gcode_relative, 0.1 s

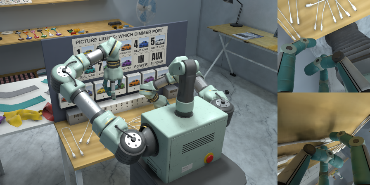R 526 -336 12, -18 -65 -74, -19 -72 67, 33, tips 0 29 102, 19 11 146, -20 12 147. L 445 79 287, 0 0 -100, 0 -100 0, 38, tips 0 -28 102, 23 -13 147, -23 -13 146. Base. Camera -626 583 924, 76 -45 -47, -51 -86 0

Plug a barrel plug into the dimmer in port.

T1 G91 G1 X0.4 Y-0.2 Z-1.8 A0.0 B0.0 C0.0 S32.8
